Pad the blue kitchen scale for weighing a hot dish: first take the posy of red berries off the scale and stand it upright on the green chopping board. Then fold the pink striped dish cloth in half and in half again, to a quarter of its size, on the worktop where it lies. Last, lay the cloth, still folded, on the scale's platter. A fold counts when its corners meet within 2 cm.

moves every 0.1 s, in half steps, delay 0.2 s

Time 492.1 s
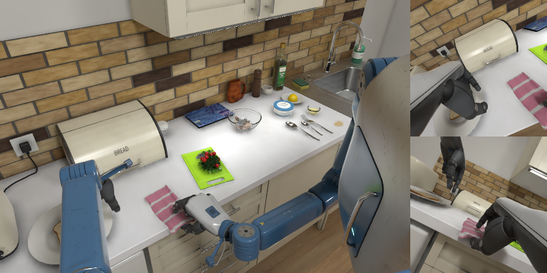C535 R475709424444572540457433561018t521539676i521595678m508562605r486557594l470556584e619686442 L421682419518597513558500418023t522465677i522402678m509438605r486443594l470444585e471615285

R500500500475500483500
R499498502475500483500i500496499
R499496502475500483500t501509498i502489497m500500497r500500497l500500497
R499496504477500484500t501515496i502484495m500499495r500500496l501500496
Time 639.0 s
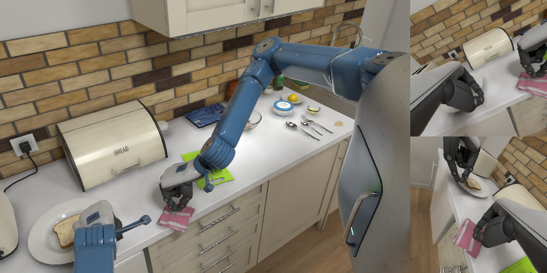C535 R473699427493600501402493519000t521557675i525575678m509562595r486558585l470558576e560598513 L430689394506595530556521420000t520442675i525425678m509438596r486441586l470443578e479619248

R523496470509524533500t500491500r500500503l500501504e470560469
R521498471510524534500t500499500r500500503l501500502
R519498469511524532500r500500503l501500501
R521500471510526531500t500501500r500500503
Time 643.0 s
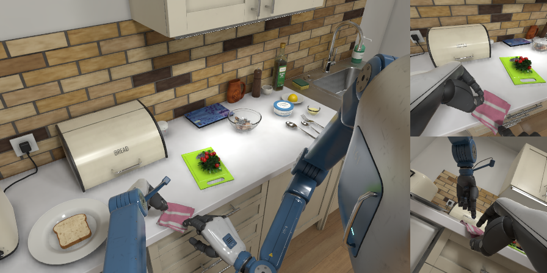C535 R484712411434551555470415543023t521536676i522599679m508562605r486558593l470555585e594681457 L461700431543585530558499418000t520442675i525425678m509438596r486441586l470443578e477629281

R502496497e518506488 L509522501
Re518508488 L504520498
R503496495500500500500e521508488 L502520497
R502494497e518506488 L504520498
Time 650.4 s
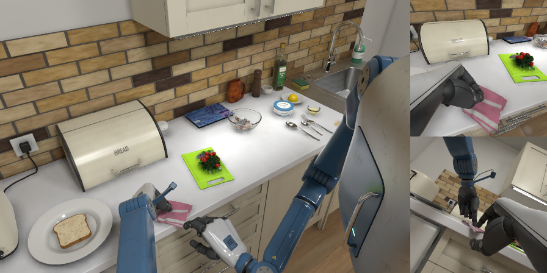C535 R485712408435553554469416544023t521536676i522597678m508562605r486558593l470555585e602684451 L463709436543585531558500418000t520437676i524424679m509436589r486439579l469441572e481635287

L503482495
L502468494e491482496
L497458493t505476491i505528488m500500499e487476494
R502496497 L497462490500508503500i505529488
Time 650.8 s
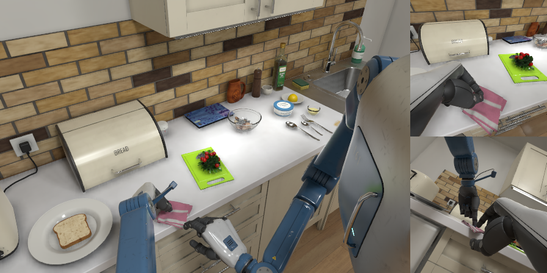C535 R485713409435552555469415544023t521536676i522597678m508562605r486558593l470555585e602684451 L463707436543585531558500418000t519437676i524424679m509436589r486439579l469441572e480634287

L495476489499516509500t506473489i506532487
L494484488498524513500t506469487i506534485
L490490486497530515500t503502500i501502499m500501506r500502505l501501504
L488494482497532515500i500502499m500502511r500503508l501503507
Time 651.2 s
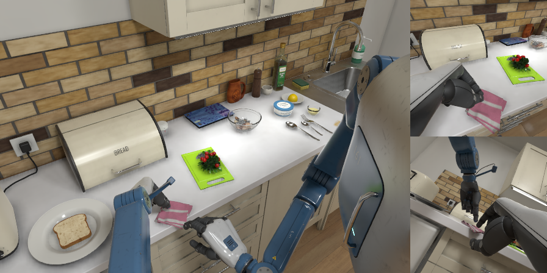C535 R485712408434552555469415544023t521536676i522597678m508562605r486558593l470555585e602684451 L461701434541587527552502415000t519438676i523425679m509436588r486439579l469441572e478630285

L485494480497532515500m500501511r500502509l501503508
L486494478497532515500t504480492i504523491m500499498r499499498l501499499
L488494479498532516500t503486495i503516494m500500496r500499496l501499497
L489494480497528515500t502495498i500507498m500500496l501499497
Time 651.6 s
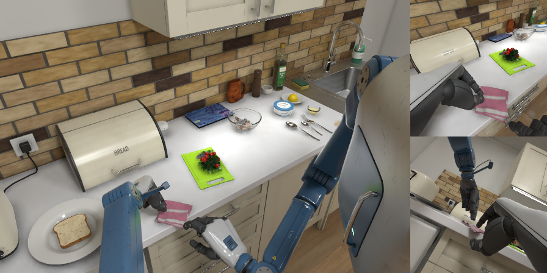C535 R485712408435552555469415544023t521536676i522597678m508562605r486558593l470555585e602684451 L458701430536592517532505405000t520441676i524424679m509438599r486442588l469444580e477628288

L492496484498522510500t501498499i498504499m500500496r500499496l500499497
L497496490498514506500t502498499i500504499m500499498r499499498l500499498
L501500496t501497499m500500501r499500501l500500501
Lm500500503r500501503l501501503
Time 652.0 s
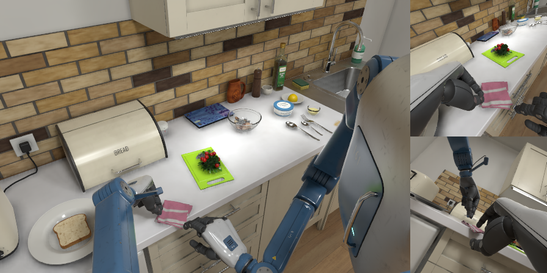C535 R485712408434552555469415544023t521536676i522597678m508562605r486558593l470555585e602684451 L456700426530595509514505401000t520441676i524425679m509437592r486440582l469442574e477627289

Lt501497499i500503499m500500503
Lm500500502r500500502
L502498497r500500501l500500501
L502506494m500500501e500500503
L501512491
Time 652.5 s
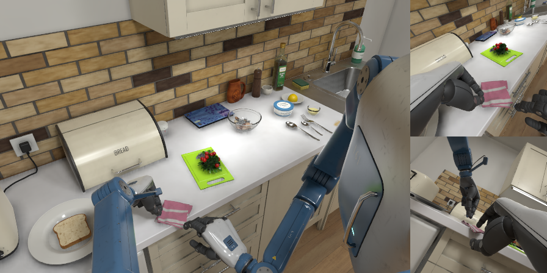C535 R485712408435552555469415544023t521536676i522597678m508562605r486558593l470555585e602684451 L456700426530595509513505401000t519442676i524425679m509437595r486441585l470443577e477627290

L501518488l501500500
L500516490i501502499
L497514493
L494506498t501498499
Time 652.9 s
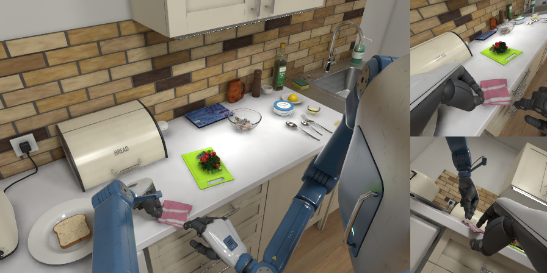C535 R485712408435552555469415544023t521536676i522597678m508562605r486558593l470555585e602684451 L455703425530595509512505401000t519442676i524425679m509437596r486441585l469443578e477627289

L493504500
L491504499
Ri501500500 L491508499
L491508499t503484495i502515495m500501501r500500501l501500501
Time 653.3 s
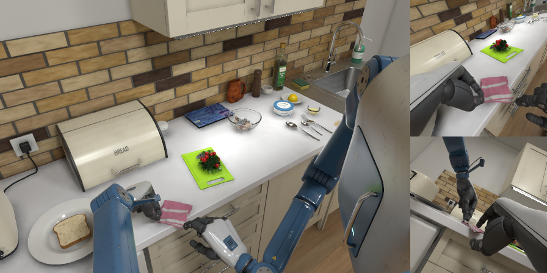C535 R485712408435552555469415544023t521536676i522597678m508562605r486558593l470555585e602684451 L454705425530595509513505401000t520442676i525425679m509437596r486441585l470443577e478628290

L496506499t504473490i504526489m500500499r500500499l500500499
Ri499500500 L496506499t505468487i505532485m500499496r500499497l500499497
L496508499m500500496r500499496
L498510499t506472489i506529487m500500496r500499496l501499497
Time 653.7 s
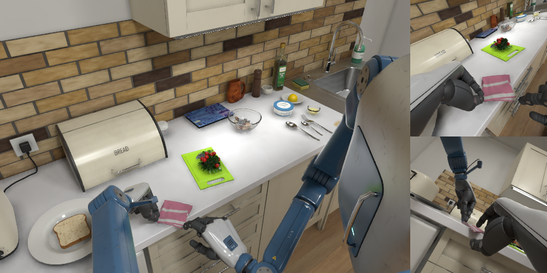C535 R485712408435552555469415544023t521536676i523597678m508562605r486558593l470555585e602684451 L452707425530595509513505401000t518440675i523426678m509438597r486441586l470443578e478629292

Lt505479493i504522491m500499496r499499496l500499497
Lt504485496i503516495m500499496
L501502498t505482494i504520493m500499498r499498498l500499499
Lt505479493i504524491r500499499
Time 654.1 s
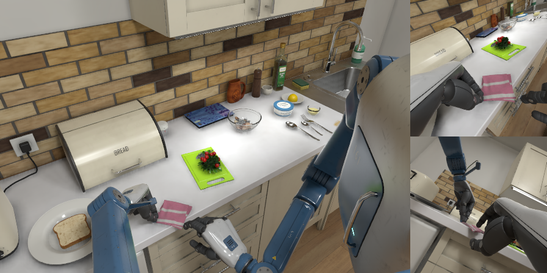C535 R485712408434552555469415544023t521536676i522597678m508562605r486558593l470555585e602684451 L451709425530595509513505401000t518439676i523425678m509437591r486440581l469441573e479630293

Lt505476491i503527489
L502504497t506471488i505531486
Lt507468486i506534484
L502498497
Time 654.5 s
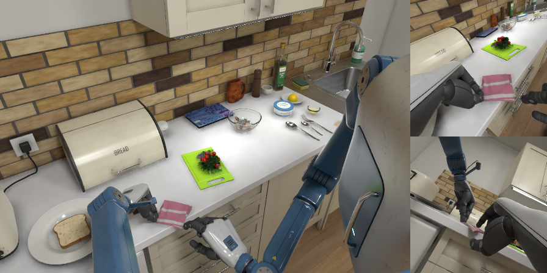C535 R485712408434552555469415544023t521536676i522597678m508562605r486558593l470555585e602684451 L451709425530595509513505401000t519438676i526425679m509436589r486439579l469440572e479630293

L502482497
L502468497t507469487
L502458497t507475491i505527489e487478494
L504460491500496500500t507474490i505528488
L503460482500488500500t507471488i506531486
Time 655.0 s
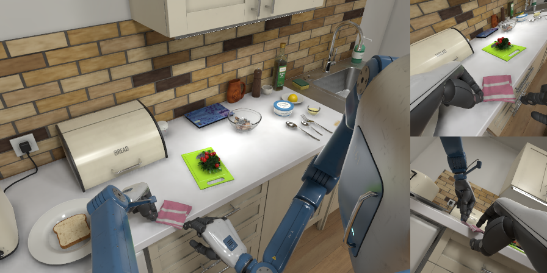C535 R485713408435552555469415544023t521536676i522597678m508562605r486558593l470555585e602684451 L451706425530595509513505401000t517438676i523425679m509436589r486439579l469440572e478629292

L506462477500482500500t507469486i506534484
L506466477500480500500t504502500i500501499m500501502r500500502l501501502
L504474483500486500500m500502508r500502507l501503506
L504488491501494498500t505489496i502514495m500502509r500503508l501503507
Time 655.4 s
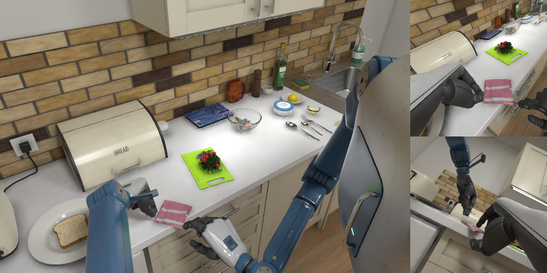C535 R485712408434552555469415544023t521536676i522597678m508562605r486558593l470555585e602684451 L452699423529595511520505402000t517438676i524425679m509436589r486439579l469440572e475624285

Lt505476490i504527489m500499499r500500499l501499499
Lt504484494i503519493m500500496r500499496l501499497
Lt504492497i501509497m500500496l501499497
L504498501498500499500t502499499i499503499m500499496r500499496l500499497
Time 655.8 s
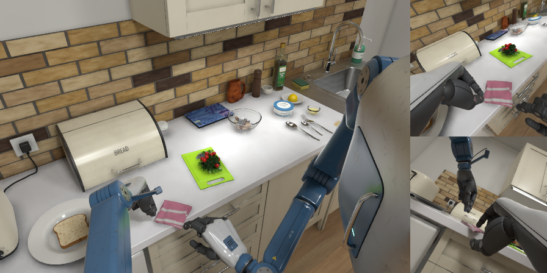C535 R485712408435552555469415544023t521536676i522597678m508562605r486558593l470555585e602684451 L452696421528595513526506404000t518439676i525426679m509438596r486441585l469443577e474622281

L511498522492498497500i500502499m500499498r500499498l500499499
L518498547485496494500t502498499m500500502r500500501l500500501
L527498573479496492500m500501505r500501504l501501503e497474608
L529500581477496491500t502498499m500501505r500501504l501501503e502470626
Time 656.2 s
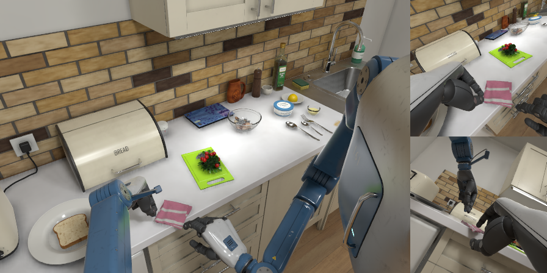C535 R485712408435552555469415544023t521536676i522597678m508562605r486558593l470555585e602684451 L452696422529595511527503404000t518442676i525425679m509436590r486440580l469441573e474622283

L530504580479498492500l501501503
L524508566483498496500m500500502r500500502
L518514547491498499500
L511518530
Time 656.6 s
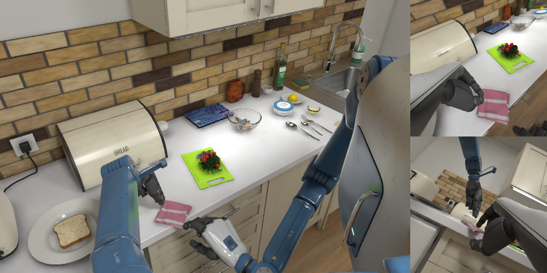C535 R485712408435552555469415544023t521536676i522597678m508562605r486558593l470555585e602684451 L458697437536593498529487405000t519442675i525425678m509438595r486441585l470442577e475617305

R501498496 L506514512
hold
L501498498
hold
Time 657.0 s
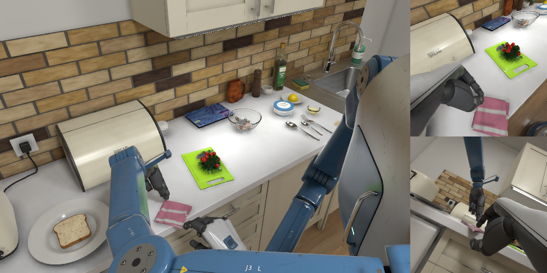C535 R485712408435552555469415544023t521536676i522597678m508562605r486558593l470555585e602684450 L460700444538592494529482406000t519442675i525425678m509438596r486441586l470443578e478618316

Lt502498499
L505502496i500502500
L506508492
L508514489
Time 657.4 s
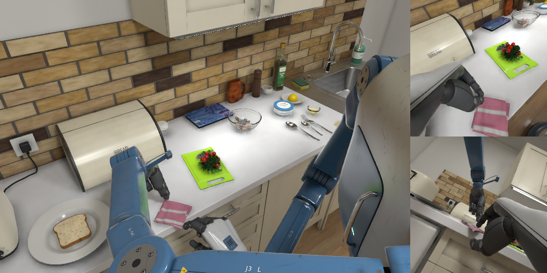C535 R485713408435552555469415544023t521536676i522597678m508562605r486558593l470555585e602684451 L460700445537593495529483406000t519442675i525425678m509438596r486441586l470443578e478618316

L508516489
L509514494
L507510500
L507506505
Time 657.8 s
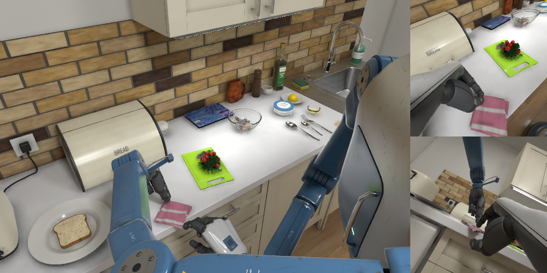C535 R485713408434552555469415544023t521536676i522597678m508562605r486558593l470555585e602684451 L461703443537593495529483406000t519443675i525426679m509438596r486441586l470443578e478620315

L505506506
L504506508
L503506507
L504506505
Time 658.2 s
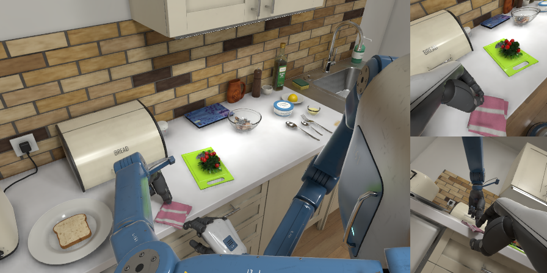C535 R485713408435552555469415544023t521536676i522597678m508562605r486558593l470555585e602684451 L462705444537593495529483406000t519443675i525426679m509438596r486441586l470443578e479621316

L503506502
L503508502
L502510501t502490498i501508497m500500501r499501501l500500501e504500515
L503508500t504480494i503518493m500500499r499500499l501500500e504500512
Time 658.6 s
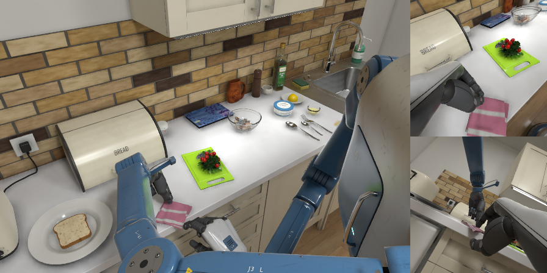C535 R485713408435552555469415544023t521536676i522597678m508562605r486558593l470555585e602684451 L462707446537593495529483406000t519443675i525426679m509438596r486441586l470443578e480622318

Lt503483496i502514495m500499496r500499496l500499497
Lt503481494i501517493m500500496
Lt504478493i501521491m500500496r500499496l500499497
Lt504476491i502525489m500499497r499499497l500499498
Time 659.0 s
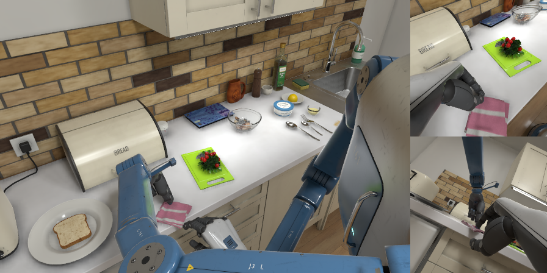C535 R485712408435552555469415544023t521536676i522597678m508562605r486558593l470555585e602684451 L462709446537593495529483406000t519440676i527427679m509437595r486441585l470442577e480622319

Lt505473490i501528488m500499497l500499498
R500498500 Lt505469487i501532485r500499498
R498496510498500499500 L502502497t507468487i505533485
R494492523 L501506496
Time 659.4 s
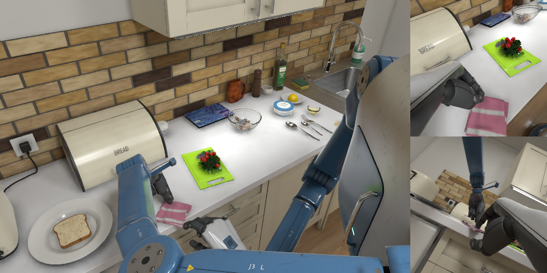C535 R485713408434552555469415544023t521536676i522597678m508562605r486558593l470555585e602684451 L462709447537593495529483406000t518438676i525426679m509436590r485440580l469441573e480622319

R493490531497500498500
R493492531
R492496529498500499500
R493500520498500499500
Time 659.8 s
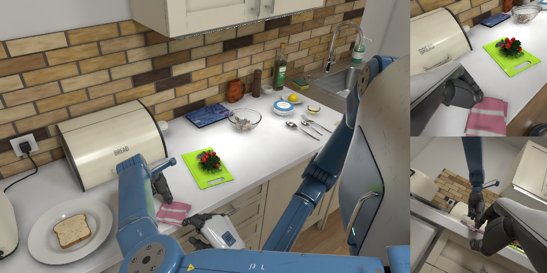C535 R484712412435553554468416545023t521536676i522597678m508562605r486558593l470555585e603683453 L462709447537593495529483406000t516438676i523426679m509436589r486439579l469441572e481622319

R495506511
R498512503
R498514499
R498514496e490500498
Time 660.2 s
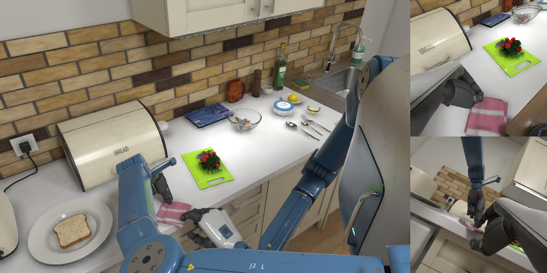C535 R482712417436555553467417546023t521536676i522597678m508562605r486558593l470555585e603682456 L462709447537593495529483406000t516438676i523426679m509436589r486439579l469441572e481622319

R495508494
R491504491
R491500489
R490498490
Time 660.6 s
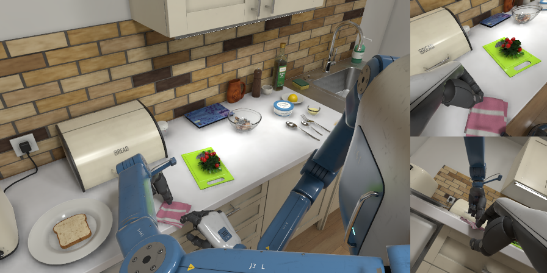C535 R481715417435555553468417546023t521536676i522597678m508562605r486558593l470555585e602682456 L462709447537593495529483406000t516438676i523426679m509436589r486439579l469441572e481622319

R490498490
R491498491
hold
R500498497
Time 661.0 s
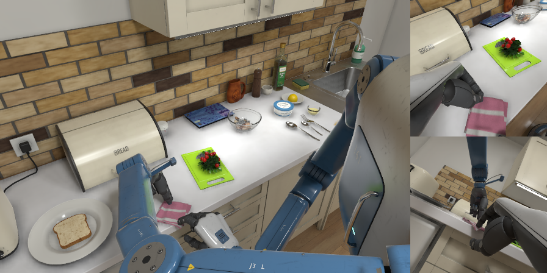C535 R479715415436555553468417546023t521536676i522597678m508562605r486558593l470555585e600683454 L462709447537593495529483406000t516438676i523426679m509436589r486439579l469441572e481622319

hold
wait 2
R503488495 L502490494
R508478489 L503476495
R516480477502500501500 L505462496
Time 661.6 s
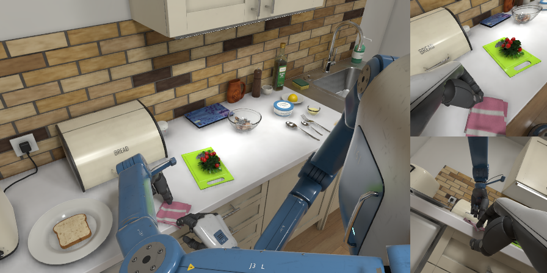C535 R478716415436555553468417546023t521536676i522597678m508562605r486558593l470555585e600683453 L462709447537593495529483406000t516438676i523426679m509436589r486439579l469441572e481622319

R525492468503500502500 L512458496t508472489i506531487
R529500462505500503500 L519466494509500501500t508470488i506532486
R525500464505500503500 L527480492519500504500t509468487i507534485
R516500477 L538494488528500505500t506502500i500501500m500500502r500501502l501501502
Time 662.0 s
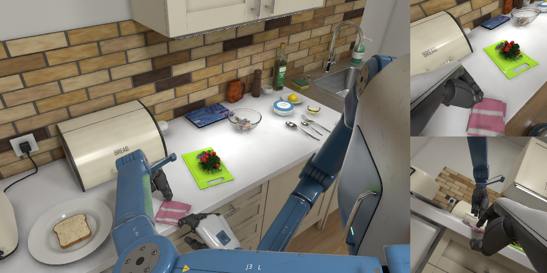C535 R481713411435554554468417545023t521536676i522597678m508562605r486558593l470555585e601684452 L463703446537593495529483406000t516438676i523426679m509436589r486439579l469441572e479619317

R507500490 L548498487533500506500m500501508r500502507l502502506e501542422
L551500487535500505500m500502510r500503509l501503508e507546424
L550498488534500504500t505492498i501506498m500501508
L541500490527500504500t504489497i501509497m500500496r500499496l501499497
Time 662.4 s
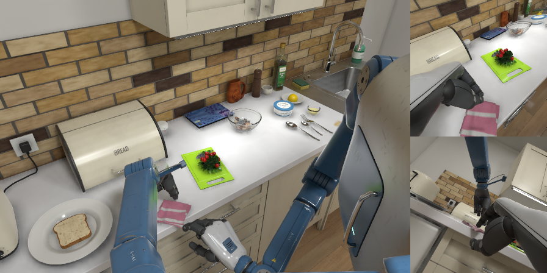C535 R484713407435552555469415544023t521536676i522597678m508562605r486558593l470555585e602685449 L470701446533594510530500404000t517442677i523426679m509437593r486441583l469442575e477624304

L532500493520500502500t504495499i501501499m500500496r500499496l501499497
L518500495t504498500i500497501m500500498
Lt503499500m500500505r500501504l500501503
Lm500500507r500501506l500501505
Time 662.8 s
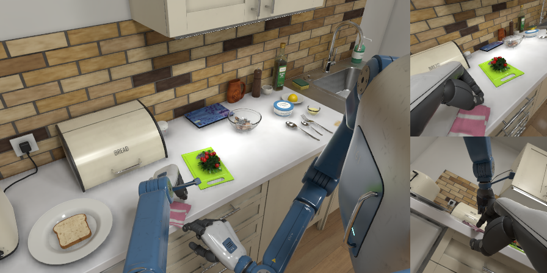C535 R484713407435552555469416544023t521536676i522597678m508562605r486558593l470555585e602685449 L477700445529592528529519406000t517443677i524428678m509438595r486441584l470443577e479631293

Lt502498499i500501500m500500506r500501506l500501505
Lt502497499
Li500503499
Lt502496499m500500499r500500499l501500499
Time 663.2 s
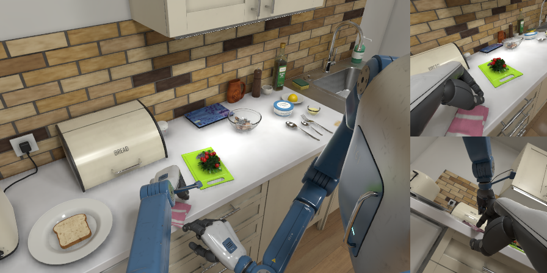C535 R484713407435552555469416544023t521536676i522597678m508562605r486558593l470555585e602685449 L478701445530591529529520407000t519443677i524425679m509438602r486443590l469444582e480632292

Li501504499m500500498r500499498l501500498
Lt502495499m500500497r500499497l501499498
Lt502496499i501503499m500500497l500499498
Lt502498499i500502499m500500499l500500499
Li500500499m500500502r499500501l500501501
